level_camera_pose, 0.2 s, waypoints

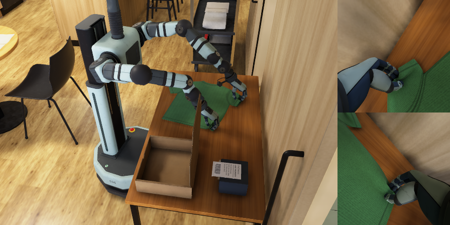R 170 1056 1133, 0 100 0, 92 0 -39, 17, tips 12 24 105, 18 54 105, 3 54 105, -10 52 102. L 340 1056 1338, 1 100 0, -93 1 38, 17, tips 13 -24 104, 17 -55 105, 3 -52 105, -10 -52 102. Base. Camera 1869, -3 65 76, 100 4 0
R543764533500600500592500461017t500500500i500500500m500500500r500500500 L585764585501600500407501538017t500500500i500500500m500500500r500500500 B500500500

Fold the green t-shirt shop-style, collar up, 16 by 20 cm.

R542765533499600501592501461012t501505500i500501500m500496500r500494500 L584765585501600500407501538010t500496500i500504500m500505500r500505500
